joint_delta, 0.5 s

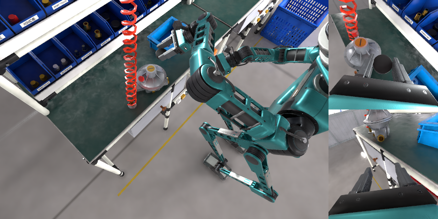R joints 29 28 -50 120 -142 46 6, 433 50 203, 48 79 -39, 85 -52 0, 62. L joints 111 18 -111 84 -116 98 112, 592 181 337, 51 60 -62, 76 -65 0, 49. Torso joints 8. Camera 244 586 944, 24 -32 -91, -74 -67 4

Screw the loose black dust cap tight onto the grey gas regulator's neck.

R601335468320479515494500 L535400409313678616617490
